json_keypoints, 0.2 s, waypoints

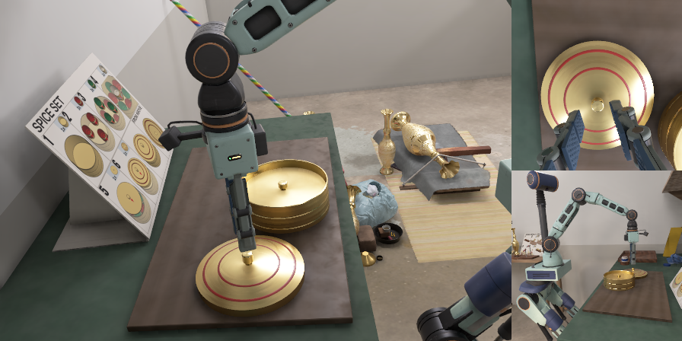R 565 24 108, 1 0 -100, 14 -99 0, 36. Camera 529 645 567, 0 -87 -50, -99 7 -12
{"arm": {"points": [564.1, 23.5, 228.3, 560.7, 51.1, 108.3, 568.7, -4.0, 108.3]}}

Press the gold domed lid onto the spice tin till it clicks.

{"arm": {"points": [565.1, 23.0, 191.6, 561.7, 50.5, 71.6, 569.7, -4.6, 71.7]}}
